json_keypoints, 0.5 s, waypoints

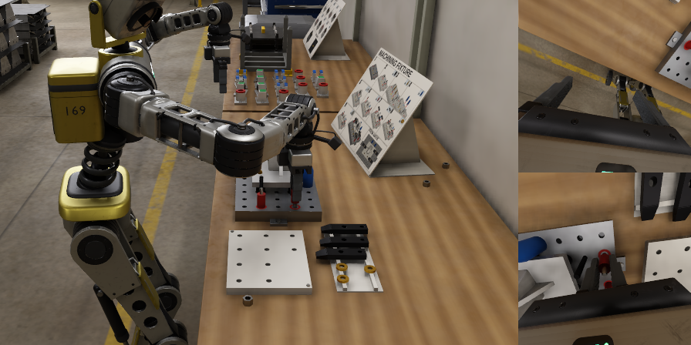R 418 -221 64, 0 0 -100, -9 -100 0, 19. L 322 321 182, 0 0 -100, 0 -100 0, 110. Base. Camera 58 -1453 690, 20 89 -41, 98 -21 2
{"right": {"points": [418.5, -220.8, 184.1, 420.2, -201.7, 64.1, 416.6, -240.3, 64.2]}, "left": {"points": [322.3, 321.3, 301.5, 322.3, 256.4, 181.5, 322.2, 386.4, 181.6]}, "base": [0.0, 0.0, 0.000]}

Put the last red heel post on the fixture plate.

{"right": {"points": [418.3, -220.9, 171.8, 419.3, -211.1, 51.8, 417.4, -231.0, 51.9]}, "base": [0.4, 0.0, 0.000]}
